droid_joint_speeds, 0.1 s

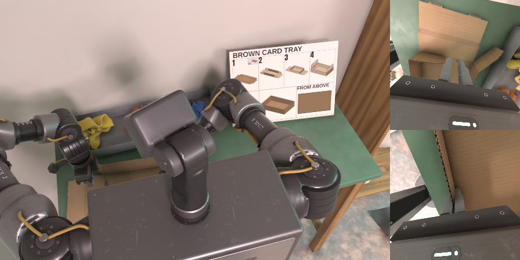R joints 76 -3 -121 104 -48 -26 -75, 335 47 21, 2 25 -97, 100 -8 0, 2. L joints 90 34 -119 107 -62 -8 66, 471 259 97, 0 0 -100, 100 -8 0, 17. Torso joints 874. Base. Camera -244 54 1203, 59 -14 -79, -25 -97 -2

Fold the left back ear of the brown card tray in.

[0.00, 0.00, 0.00, 0.00, 0.00, 0.00, 0.00, 1.00, -0.02, -0.35, 0.07, -0.95, -0.02, 0.44, -0.49, 0.91, 0.000, 0.000, 0.000, 0.00]
